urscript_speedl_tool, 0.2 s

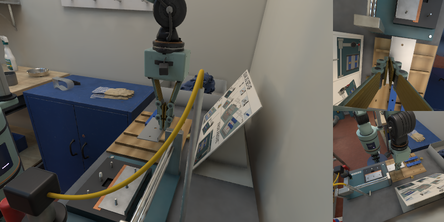R 12 322 569, 1 100 0, -96 1 28, 2. Camera 439, 2 44 90, 100 -5 0

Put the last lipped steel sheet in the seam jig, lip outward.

speedl(in_tool([0.000, 0.000, 0.000, 0.00, 0.00, 0.00]), a=5)
rq_move(255)
